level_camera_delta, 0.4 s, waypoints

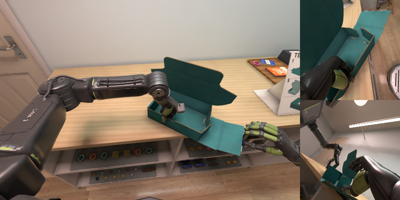R 367 454 241, -79 40 47, -35 -92 20, 55, tips 15 12 124, 21 81 126, 4 81 125, -13 82 122, -28 84 109. L 71 484 346, -22 96 -15, -78 -27 -56, 0, tips 15 -39 123, 20 -55 125, 4 -50 124, -12 -46 120, -28 -51 109. Base. Head 12 46. Camera 1384, 0 72 70, 100 0 0

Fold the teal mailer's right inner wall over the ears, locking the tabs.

R515528488506501510481t500508500i500492500m500492500r500491500l500491500 L500502499499501501500t492474487i500518492m500503498r500500499l500500500 B500500500 E500500
